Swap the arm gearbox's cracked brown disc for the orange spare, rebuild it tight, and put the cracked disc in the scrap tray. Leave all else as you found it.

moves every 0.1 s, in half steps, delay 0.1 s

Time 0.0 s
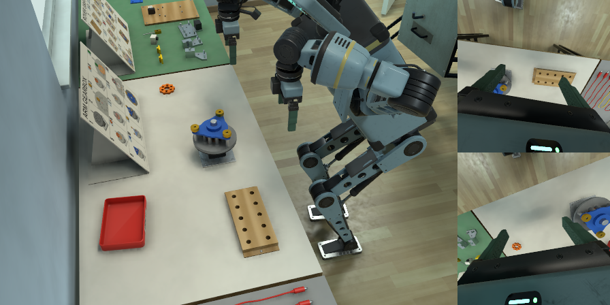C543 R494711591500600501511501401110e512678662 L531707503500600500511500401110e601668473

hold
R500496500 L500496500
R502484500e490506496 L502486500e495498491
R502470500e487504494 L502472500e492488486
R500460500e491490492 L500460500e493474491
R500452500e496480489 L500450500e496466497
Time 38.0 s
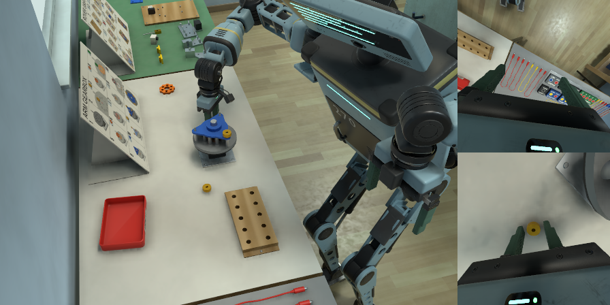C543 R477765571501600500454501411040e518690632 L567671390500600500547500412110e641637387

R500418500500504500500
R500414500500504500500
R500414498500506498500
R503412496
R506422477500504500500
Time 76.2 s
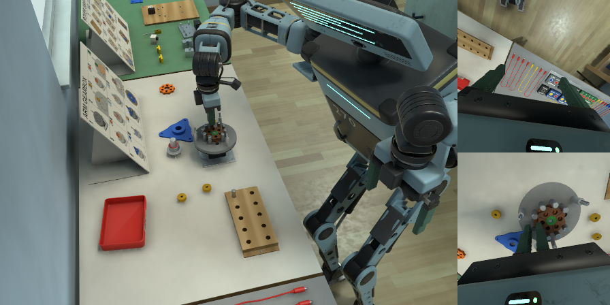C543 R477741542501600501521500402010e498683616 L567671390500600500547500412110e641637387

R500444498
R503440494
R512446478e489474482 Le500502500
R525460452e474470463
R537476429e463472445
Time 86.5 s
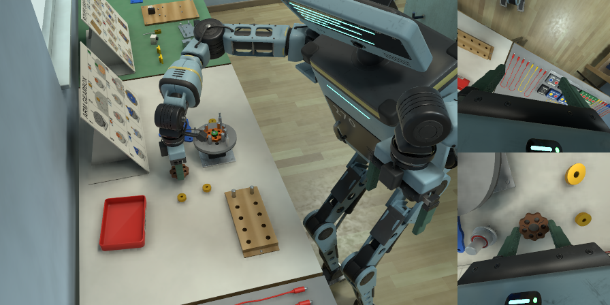C543 R451766510501600501521501402057e479689577 L567671390500600500547500412110e641637387

R500518500
R500508500
hold
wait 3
R502502502500500500514
hold
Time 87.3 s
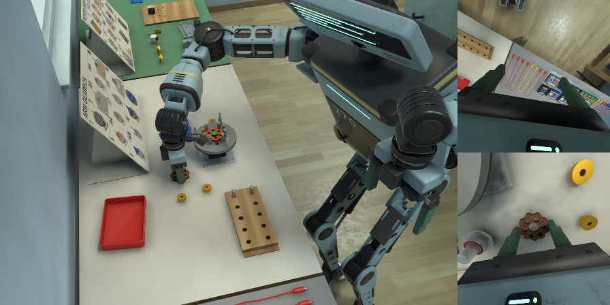C543 R451768510501600501522500402059e479690577 L567672390500600500547500412110e641637387

R500502500
hold
R500490500
R500476500
R500452500
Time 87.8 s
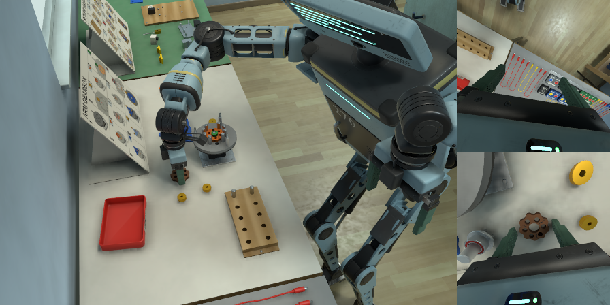C543 R451767510501600501521500402071e479690577 L567672390500600500547500412110e641637387

R500428500
R498422510500508500500
R495432530500518500500
R491452549500526500500
R490476559500532498500
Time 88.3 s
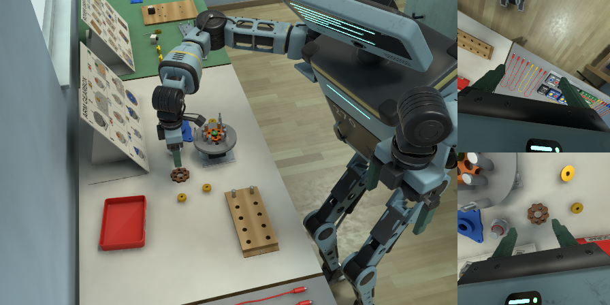C543 R450748516500600500510500400072e481682585 L567671390500600500547500412110e641637387

R489492565500536498500e516492547
R487496565500538500500
R487494565500538500500
R489496565502536500500
R489496565502536500500
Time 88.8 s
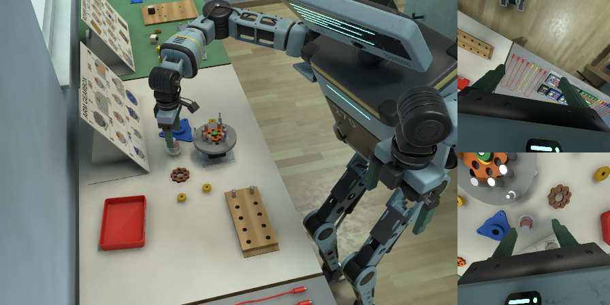C543 R447747531501600500478500402072e485681596 L567671390500600500547500412110e641637387

R489496565500536500500
R487496565500538500500
R487496565500538500500
R489496565500536500500
R489496565502536500500
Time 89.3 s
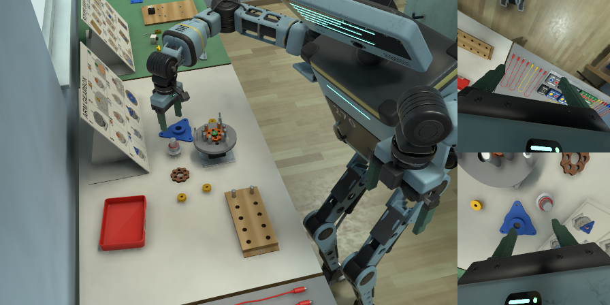C543 R444745551501600500443500418072e493683609 L567671390500600500547500412110e641637387

R489496565502536500500
R489496565500536500500e522498528
R489496565500538500500
R487496565500538500500
R489496565500536500500
